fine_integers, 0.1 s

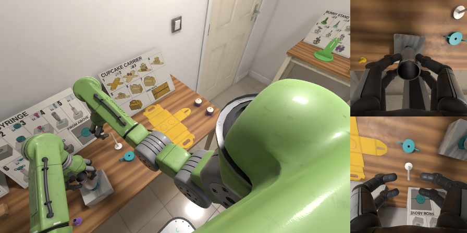R 597 -115 185, 0 0 -100, -16 99 0, 42, tips 18 -29 131, 18 29 130, -18 29 131, -18 -29 131. L 485 72 161, 0 0 -100, -4 -100 0, 28, tips 19 22 146, 18 -22 147, -18 -23 146, -18 23 147. Base. Camera 90 -51 820, 46 -42 -79, -67 -74 0
59661,-11481,18526,-2596,31283,30,4228,1843,-2916,13082,1842,2912,13040,-1842,2876,13051,-1842,-2891,13057,48536,7177,16090,31380,-558,-30,2770,1861,2154,14636,1842,-2215,14659,-1842,-2263,14626,-1842,2311,14662,0,0,0

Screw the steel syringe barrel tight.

59658,-11483,18518,-2614,31277,22,4227,1843,-2928,13083,1842,2926,13036,-1842,2889,13046,-1842,-2942,13053,48563,7215,15871,31226,-3777,40,0,1860,495,13926,1842,307,13498,-1842,259,13517,-1842,-326,13502,-2,16,0
